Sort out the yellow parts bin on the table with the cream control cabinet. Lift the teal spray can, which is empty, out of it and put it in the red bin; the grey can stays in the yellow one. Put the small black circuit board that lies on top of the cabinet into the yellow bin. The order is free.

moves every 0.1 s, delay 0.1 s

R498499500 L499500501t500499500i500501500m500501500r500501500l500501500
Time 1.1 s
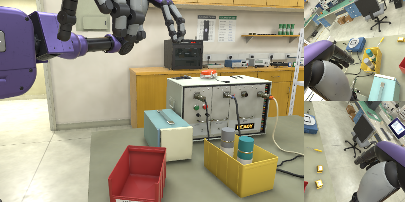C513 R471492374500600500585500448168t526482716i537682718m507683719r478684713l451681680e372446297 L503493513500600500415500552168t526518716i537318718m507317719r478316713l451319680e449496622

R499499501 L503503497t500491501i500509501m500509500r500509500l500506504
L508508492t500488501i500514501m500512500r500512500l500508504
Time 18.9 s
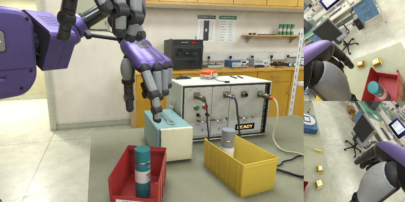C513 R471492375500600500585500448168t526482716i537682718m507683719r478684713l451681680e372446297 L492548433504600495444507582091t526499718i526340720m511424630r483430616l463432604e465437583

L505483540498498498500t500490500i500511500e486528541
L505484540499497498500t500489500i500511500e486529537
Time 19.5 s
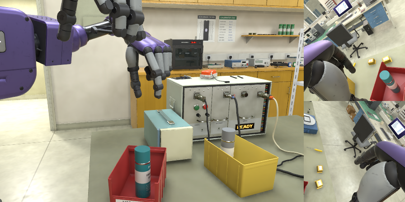C513 R471492374500600500585500448168t526482716i537682718m507683719r478684713l451681680e372446297 L496538455511598486441518579059t526479718i526364720m511424630r483430616l463432604e452473616

L503490528502499499500t500490500i500505500
L503489527502498499500t500490500i500505500
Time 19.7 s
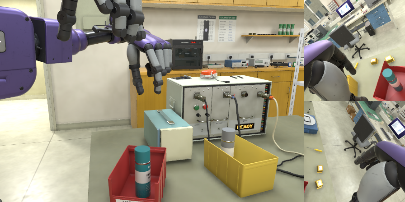C513 R471492375500600500585500448168t526482716i537682718m507683719r478684713l451681680e372446297 L497536460512598484441520578050t526473718i527370720m511424630r483430616l463432604e450489620

L502490526t500490500i500504500
L502491525503499500500t500498499i500507499m500500499r500500498l501500499
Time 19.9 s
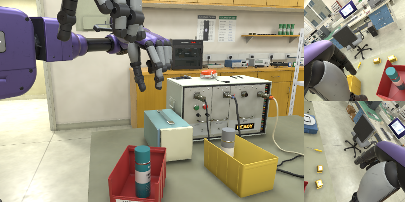C513 R471492375500600500585500448168t526482716i537682718m507683719r478684713l451681680e372446297 L498534465514598483440522577043t526467718i527371720m511424630r483430616l463432604e450505621

L502490525502499499500t500499500i499502500m500499500r500500499l501500500e497508501
L501491525502499499500t500497500i500504500e493498506
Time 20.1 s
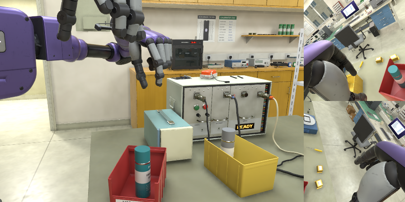C513 R471492374500600500585500448168t526482716i537682718m507683719r478684713l451681680e372446297 L499531470515597482440524576041t526466717i527374719m511424629r483430615l463432604e448519621

L501490525502500500500t501488499i501510499m500500496r500499496l500499497e493492507
L502485532501499499500t500498500i499500500m500500501r500499500l500500501e489499507
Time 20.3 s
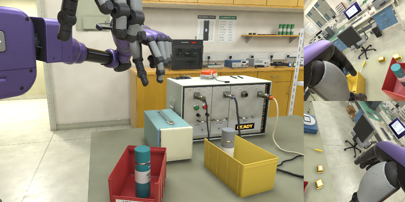C513 R471492375500600500585500448168t526482716i537682718m507683719r478684713l451681680e373446297 L500530476517597480440526576035t526461717i527377719m511424628r483430615l463432603e444526621

L505482540500498498500i499497500r500500501l500500501e486511506
L505483542500499498500
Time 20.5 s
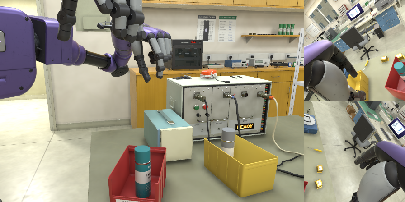C513 R471492374500600500585500448168t526482716i537682718m507683719r478684713l451681680e372446297 L501526484520596478439529574036t526461717i526375719m511424629r483429615l463432604e438537622

L505485539500499499500
L506485537501498499500
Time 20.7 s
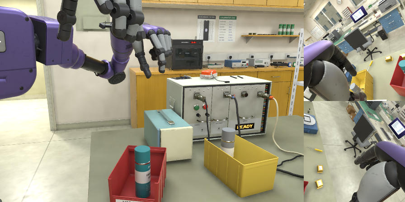C513 R471492375500600500585500448168t526482716i537682718m507683719r478684713l451681680e372446297 L503523493522594475439533572038t526463718i526374719m511424630r483430616l463432604e434547620

L506486539501498499500
L506487541500498499500
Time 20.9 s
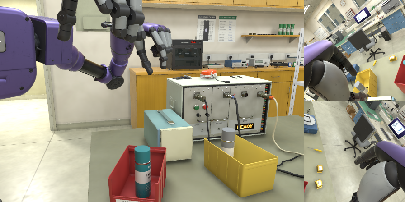C513 R471492374500600500585500448168t526482716i537682718m507683719r478684713l451681680e372446297 L504520501525593474439536571038t526463718i526374719m511424630r483430616l463432604e432553618

L507489543500498499500
L508492542500498499500
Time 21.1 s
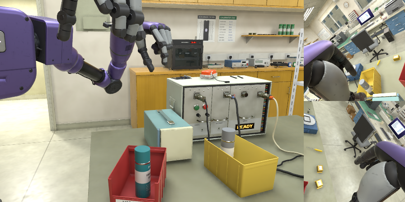C513 R471492375500600500585500448168t526482716i537682718m507683719r478684713l451681680e372446297 L506518511527592472439539569038t526463718i526374719m511424630r483430616l463432604e429560616

L508493540499498499500e494503501
L509494540499498499500
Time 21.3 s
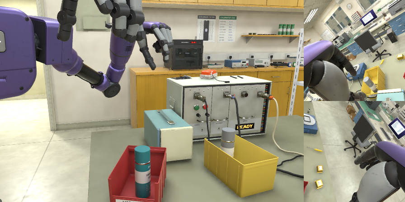C513 R471492374500600500585500448168t526482716i537682718m507683719r478684713l451681680e372446297 L508517519529591470439542567038t526463718i526374719m511424630r483430616l463432604e426565614

L509496540500498499500
L509498539500498498500
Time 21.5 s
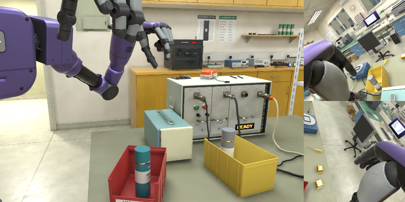C513 R471492375500600500585500448168t526482716i537682718m507683719r478684713l451681680e372446297 L510516528531590469439544566038t526463718i526374719m511424630r483430616l463432604e424568613

L509500538499498498500
L509501538499498499500
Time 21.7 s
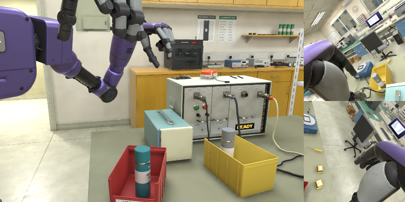C513 R471492374500600500585500448168t526482716i537682718m507683719r478684713l451681680e372446297 L513516536533588467439547564038t526463718i526374719m511424630r483430616l463432604e422572611

L509503538499498499500
L509504538498497498500
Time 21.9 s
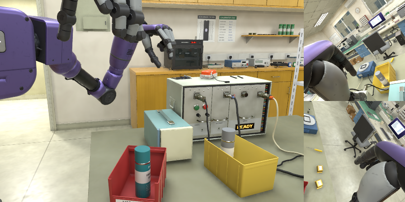C513 R471492375500600500585500448168t526482716i537682718m507683719r478684713l451681680e372446297 L515517544535587465440549563038t526463718i526374719m511424630r483430616l463432604e420575609

L510505538498497498500
L510507538499497498500
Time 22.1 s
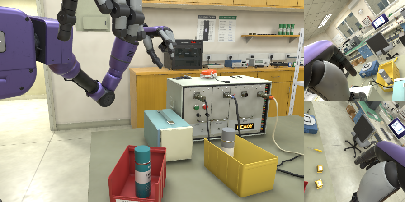C513 R471492375500600500585500448168t526482716i537682718m507683719r478684713l451681680e372446297 L517518552537585463440552560038t526463718i526374719m511424630r483430616l463432604e418578607

L511509539499497498500
L512511540498498497500
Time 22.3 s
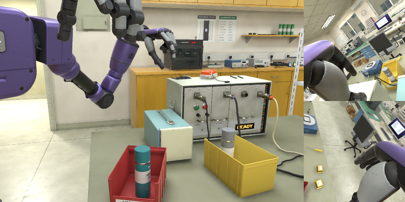C513 R471492375500600500585500448168t526482716i537682718m507683719r478684713l451681680e372446297 L520520560540584462440555558038t526463718i526374719m511424630r483430616l463432604e417580606

L512512541498498497500
L513515541498497498500
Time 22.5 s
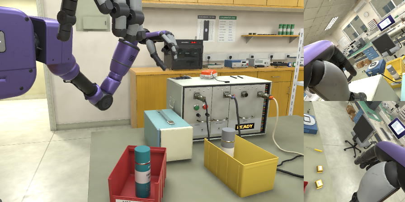C513 R471492375500600500585500448168t526482716i537682718m507683719r478684713l451681680e372446297 L523523569542582460441558556038t526463718i526374719m511424630r483430616l463432604e416583604

L513516541498497498500
L512515538
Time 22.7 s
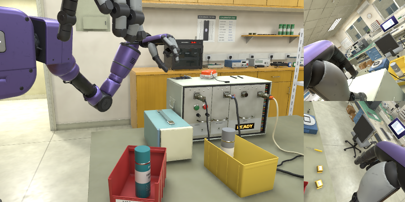C513 R471492375500600500585500448168t526482716i537682718m507683719r478684713l451681680e372446297 L526527578544580459441561554038t526463718i526374719m511424630r483430616l463432604e415585603

L511513534
L510510529
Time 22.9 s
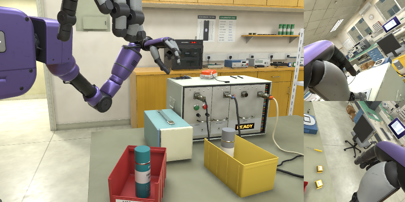C513 R471492375500600500585500448168t526482716i537682718m507683719r478684713l451681680e372446297 L529530585544579458442561554038t526463718i526374719m511424630r483430616l463432604e415584603

L508508524
L505506519
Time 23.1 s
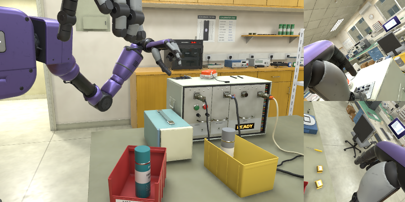C513 R471492375500600500585500448168t526482716i537682718m507683719r478684713l451681680e372446297 L531532590544579458442561554038t526463718i526374719m511424630r483430616l463432604e416583604

L503504514
L502501507
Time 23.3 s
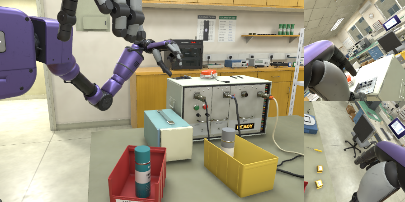C513 R471492375500600500585500448168t526482716i537682718m507683719r478684713l451681680e372446297 L532533594544580459441561554038t526463718i526374719m511424630r483430616l463432604e416582605

L500499502
hold
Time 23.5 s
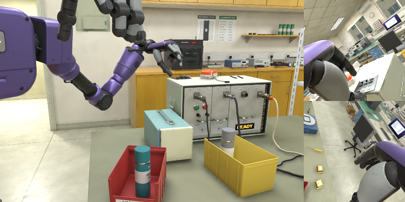C513 R471492375500600500585500448168t526482716i537682718m507683719r478684713l451681680e372446297 L532534594544580459441560554038t526463718i526374719m511424630r483430616l463432604e416582605

hold
L499506499500499499500
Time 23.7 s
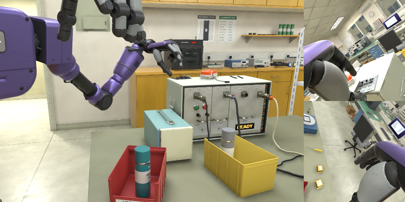C513 R471492374500600500585500448168t526482716i537682718m507683719r478684713l451681680e372446297 L532534594544580460441560554038t526463718i526374719m511424630r483430616l463432604e415582605

L499514497499499499500
L499518496498499498500
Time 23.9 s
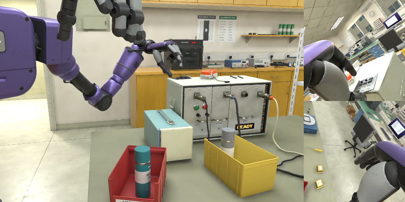C513 R471492374500600500585500448168t526482716i537682718m507683719r478684713l451681680e372446297 L532537593545580460440560553038t526463718i526374719m511424630r483430616l463432604e414584603

L498516497
L498514498499500499500
